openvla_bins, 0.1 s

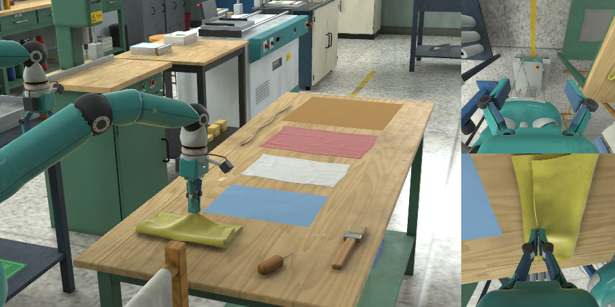R -93 137 1676, -2 97 24, -42 21 -88, 1. L -509 -39 1785, 3 94 33, 93 10 -36, 96. Camera 730, -3 -94 -33

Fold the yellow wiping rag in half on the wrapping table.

131 131 135 134 129 126 0 128 128 128 128 128 128 255
